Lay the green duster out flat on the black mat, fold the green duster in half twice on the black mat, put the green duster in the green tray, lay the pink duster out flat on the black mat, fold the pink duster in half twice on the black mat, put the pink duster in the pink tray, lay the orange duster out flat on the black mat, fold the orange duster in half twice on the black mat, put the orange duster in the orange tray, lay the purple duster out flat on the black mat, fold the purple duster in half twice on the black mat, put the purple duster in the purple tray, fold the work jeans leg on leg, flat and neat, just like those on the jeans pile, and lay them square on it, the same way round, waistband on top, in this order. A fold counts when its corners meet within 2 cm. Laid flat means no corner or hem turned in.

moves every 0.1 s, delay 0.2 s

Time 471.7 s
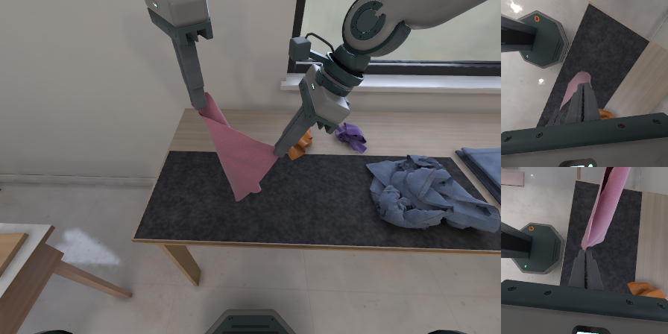C549 R516582333462593501503500600002e595467291 L474558338504600502450501587002e391497311 E500549

R511484495499500487500e491493495 L485515493501524499500
R512484494499500487500e494496497 L481519489501524498500
R513483494500500487500e494496498 L477524486501524498500
R512483495500500487500e495498499 L473527485500524498500
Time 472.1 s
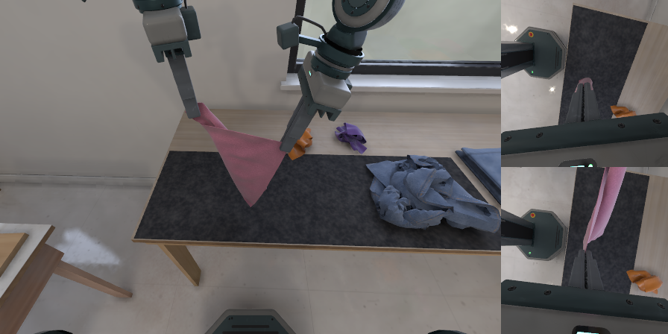C549 R519578332476597500503501600002e592464288 L469563337506600501475500597002e385503311 E500549

R510485496500500489500e496500501 L474524485500521498500
R508489497500500491500 L478518488500516499500
R506493498e498502504 L487511491
hold
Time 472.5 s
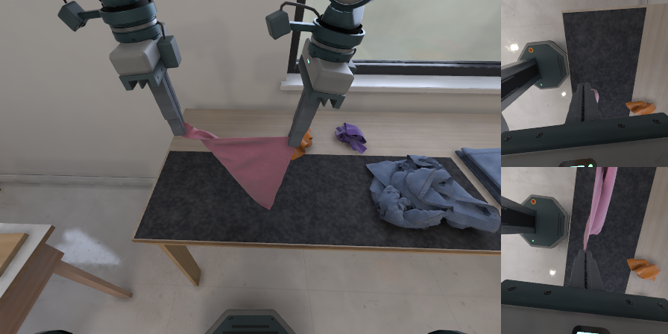C549 R523573331488599500503500600002e591463287 L462571333509600500498500600002e376512308 E500549

hold
hold
hold
hold
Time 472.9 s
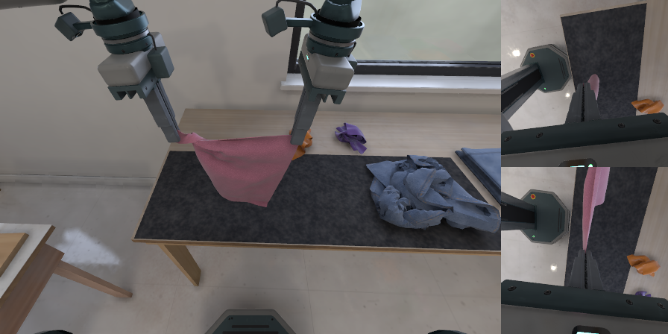C549 R523572331491600500503500600002e590463287 L460572331509600500502500600002e374513307 E500549

hold
R501499499
L500499499
hold
